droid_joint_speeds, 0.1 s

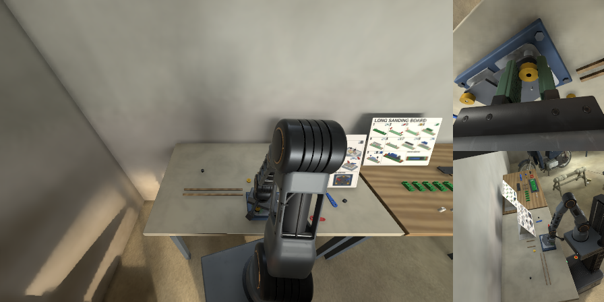R joints 18 18 144 0 18 -160, 315 -84 936, 0 0 -100, 62 79 0, 25. Torso joints 582. Base. Camera 20 145 1615, 71 -19 -68, -26 -97 0

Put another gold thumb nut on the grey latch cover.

[0.02, 0.04, -0.01, 0.01, -0.03, -0.03, 0.99, 0.000, 0.000, 0.000, 0.00]
